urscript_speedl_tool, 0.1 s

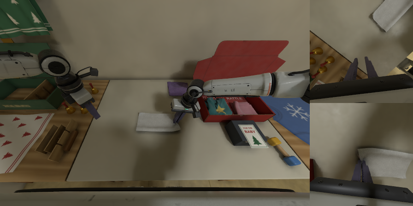R 124 535 313, -16 99 0, -99 -16 1, 5. L -287 411 277, 0 100 0, 76 0 -65, 28. Base. Head 0 50. Camera 553, 0 76 64, 100 0 0

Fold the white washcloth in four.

speedl(in_tool([0.000, 0.000, 0.000, 0.00, 0.00, 0.00]), a=5) # right
rq_move(255) # right
speedl(in_tool([0.000, 0.000, 0.000, 0.00, 0.00, 0.00]), a=5) # left
rq_move(199) # left
set_base([0.000, 0.000, 0.00])
set_head([0.00, 0.00])
